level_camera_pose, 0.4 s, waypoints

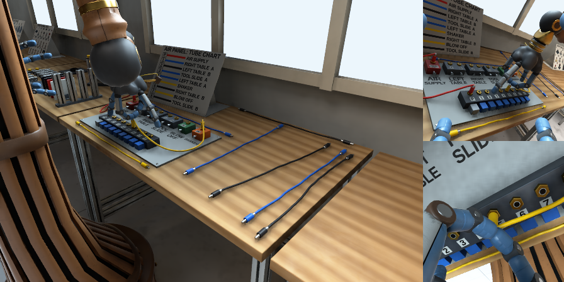R -305 427 1071, 0 100 1, -50 1 -87, 0, tips 0 -8 161, 121 0 174, 0 6 161, -121 0 174. L -664 261 1171, 98 -2 19, 5 -95 -32, 195, tips 0 110 179, 110 0 179, 0 -109 179, -109 0 179. Camera 505, 0 44 90, 100 0 0
R424607518500600501450501413000t500500500i500500500m500500500r500500500 L334565543598498519505405468195t500500500i500500500m500500500r500500500

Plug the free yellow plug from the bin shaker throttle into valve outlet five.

R424605517500600501450501413012t500488502i516500490m500513502r484500490 Lt500501500r499500500
